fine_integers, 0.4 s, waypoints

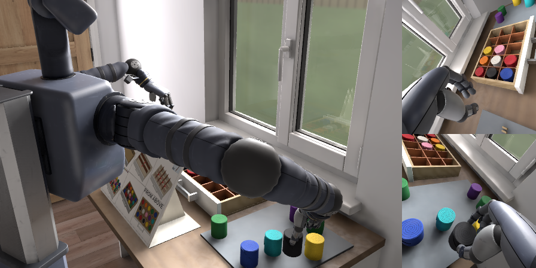R 306 -528 123, -3 25 -97, 98 19 2, 29, tips 15 16 124, 15 77 125, 7 44 66, -10 41 58, -21 40 53. L 653 158 243, 3 -9 -100, -31 95 -9, 16, tips 15 -31 125, 24 -62 125, 7 -63 125, -10 -40 66, -21 -39 60. Camera -529 -745 753, 79 48 -38, 51 -86 -2
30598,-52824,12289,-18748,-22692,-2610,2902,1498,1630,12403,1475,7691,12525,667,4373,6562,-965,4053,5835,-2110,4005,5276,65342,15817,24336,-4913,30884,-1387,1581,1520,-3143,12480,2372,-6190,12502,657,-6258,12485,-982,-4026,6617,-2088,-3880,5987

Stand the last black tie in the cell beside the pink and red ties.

33833,-47129,15540,-18437,-22921,-2564,1418,1505,2836,12298,1596,6517,12339,667,4473,6362,-1066,4208,5654,-2094,4078,5217,65358,15833,24319,-4927,30881,-1391,1573,1517,-3151,12481,2374,-6184,12503,657,-6352,12537,-985,-4033,6618,-2067,-3872,5990
